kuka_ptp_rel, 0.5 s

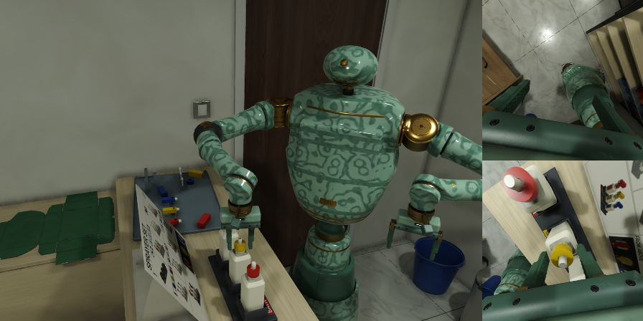R joints 88 35 -92 88 116 -101 55, 509 -179 1017, 0 0 -100, 51 -86 0, 50. L joints 46 74 -61 144 103 -108 101, 270 282 991, 0 0 -100, 0 -100 0, 110. Torso joints 408. Base. Camera 1287 182 1694, -82 -38 -42, -43 90 1

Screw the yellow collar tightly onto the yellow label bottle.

R: PTP_REL {A1 -5.44, A2 -0.04, A3 8.03, A4 0.54, A5 -1.58, A6 -6.48, A7 -56.00}
L: PTP_REL {A1 0.01, A2 -0.01, A3 -0.01, A4 0.03, A5 0.01, A6 -0.03, A7 0.05}
